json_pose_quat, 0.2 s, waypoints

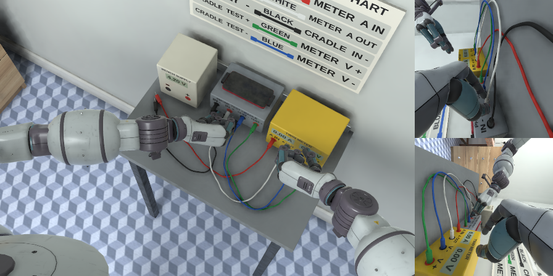R 690 -191 154, 81 31 -50, -33 94 5, 16, tips 21 33 153, 23 83 155, 8 55 93. L 732 39 51, 86 0 -50, -4 100 -7, 5, tips 20 -41 153, 24 -76 155, 9 -55 80. Base. Camera 156 -221 1290, 36 20 -91, 49 -87 0
{"right": {"position": [0.690, -0.191, 0.154], "rotation": [0.488, -0.132, 0.856, 0.107], "gripper": 0.016, "thumb": [0.021, 0.033, 0.153], "index": [0.023, 0.083, 0.155], "middle": [0.008, 0.055, 0.093]}, "left": {"position": [0.732, 0.039, 0.051], "rotation": [0.498, -0.037, 0.866, -0.019], "gripper": 0.005, "thumb": [0.020, -0.041, 0.153], "index": [0.024, -0.076, 0.155], "middle": [0.009, -0.055, 0.080]}, "base": [0.000, 0.000, 0.000]}

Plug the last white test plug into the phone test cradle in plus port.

{"right": {"thumb": [0.022, 0.033, 0.153], "index": [0.022, 0.083, 0.155], "middle": [0.009, 0.054, 0.093]}, "left": {"gripper": 0.006, "thumb": [0.022, -0.040, 0.153], "index": [0.024, -0.077, 0.155], "middle": [0.009, -0.055, 0.086]}}
